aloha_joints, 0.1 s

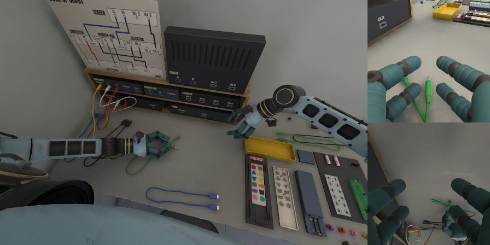R joints 72 39 -85 86 101 -65 -147, 501 -70 916, -7 50 -87, -99 -13 0, 50, tips 18 -33 131, 19 33 131, -19 33 131, -19 -33 131. L joints 16 75 -69 106 -165 -31 -63, 382 178 852, 46 -85 -27, -88 -48 0, 16, tips 19 16 131, 19 -16 131, -19 -16 131, -19 17 131. Torso joints 732. Base. Head 17 54. Camera 123 22 1422, 55 17 -82, 29 -96 0
[0.279, 1.305, -1.211, 1.856, -2.874, -0.534, -1.097, 0.14, 0.019, 0.016, 0.131, 0.019, -0.016, 0.131, -0.019, -0.016, 0.131, -0.019, 0.017, 0.131, 1.259, 0.673, -1.482, 1.506, 1.770, -1.129, -2.564, 0.45, 0.018, -0.033, 0.131, 0.019, 0.033, 0.131, -0.019, 0.033, 0.131, -0.019, -0.033, 0.131, 0.732, 0.000, 0.000, 0.000, 0.298, 0.950]

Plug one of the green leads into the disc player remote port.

[0.278, 1.302, -1.211, 1.855, -2.875, -0.533, -1.098, 0.14, 0.019, 0.016, 0.131, 0.019, -0.016, 0.131, -0.019, -0.016, 0.131, -0.019, 0.018, 0.131, 1.259, 0.673, -1.482, 1.506, 1.770, -1.129, -2.564, 0.45, 0.018, -0.033, 0.131, 0.019, 0.033, 0.131, -0.019, 0.033, 0.131, -0.019, -0.033, 0.131, 0.732, 0.000, 0.000, 0.000, 0.297, 0.950]
